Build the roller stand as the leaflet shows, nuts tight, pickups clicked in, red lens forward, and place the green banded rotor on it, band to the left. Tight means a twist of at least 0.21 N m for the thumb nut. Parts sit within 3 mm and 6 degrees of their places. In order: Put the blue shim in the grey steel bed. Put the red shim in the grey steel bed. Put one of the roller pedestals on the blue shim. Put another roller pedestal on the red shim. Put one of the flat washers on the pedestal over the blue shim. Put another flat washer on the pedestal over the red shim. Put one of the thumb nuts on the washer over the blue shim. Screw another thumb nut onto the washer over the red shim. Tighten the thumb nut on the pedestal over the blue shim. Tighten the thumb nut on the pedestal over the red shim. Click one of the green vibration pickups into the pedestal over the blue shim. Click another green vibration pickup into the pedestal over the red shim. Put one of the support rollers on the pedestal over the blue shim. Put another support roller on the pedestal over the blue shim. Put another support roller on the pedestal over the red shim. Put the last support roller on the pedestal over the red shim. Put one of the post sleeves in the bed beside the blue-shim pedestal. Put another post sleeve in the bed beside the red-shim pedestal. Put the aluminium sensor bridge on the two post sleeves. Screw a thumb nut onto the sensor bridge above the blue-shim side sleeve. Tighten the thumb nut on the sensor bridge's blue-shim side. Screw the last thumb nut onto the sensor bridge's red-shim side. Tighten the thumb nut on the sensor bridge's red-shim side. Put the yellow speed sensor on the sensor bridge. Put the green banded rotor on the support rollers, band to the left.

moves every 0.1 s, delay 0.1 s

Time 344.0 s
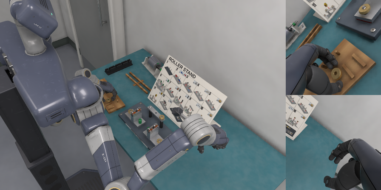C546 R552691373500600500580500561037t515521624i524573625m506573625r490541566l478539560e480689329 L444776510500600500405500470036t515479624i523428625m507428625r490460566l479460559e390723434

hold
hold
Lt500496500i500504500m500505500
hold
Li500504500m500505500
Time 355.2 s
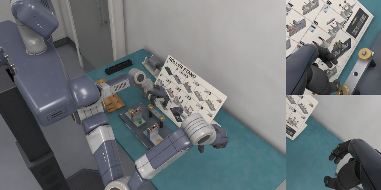C546 R552691373500600500580500561037t515521624i524573625m506573625r490541566l478539560e479689329 L516754477500600500401500488033t516472623i524424626m506424626r490460566l479461559e426706433

L484501497t505510501
L485501503t501510501
L488500508t496508501
L492500511t495505500
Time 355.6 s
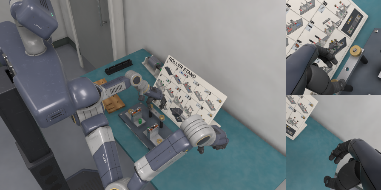C546 R552691373500600500580500561037t515521624i524573625m506573625r490541566l478539560e479689329 L511755477500600500401500487042t522481624i524424626m506424626r490460566l479461559e423708432

L496500513t493504500
L500500514t491501500
L505500512t491498500
L510499508t493495500
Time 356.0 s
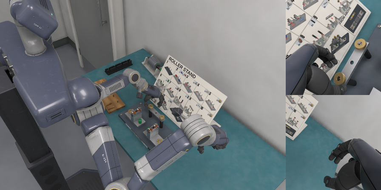C546 R552691373500600500580500561037t515521624i524573625m506573625r490541566l478539560e480689329 L510755481499600500401499487050t517489625i524424626m506424626r490460566l479461559e425708434

L512499502t497494499
L511498497t500493499
L508499492t502494500
L506499488t505494500
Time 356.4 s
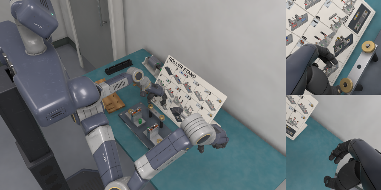C546 R552691373500600500580500561037t515521624i524573625m506573625r490541566l478539560e479689329 L515755483499600500401499487046t508486624i524424626m506424626r490460566l479461559e428706435

L502499486t508495500
L498499484t511497501
L492500485t513502501
L487501488t512507502
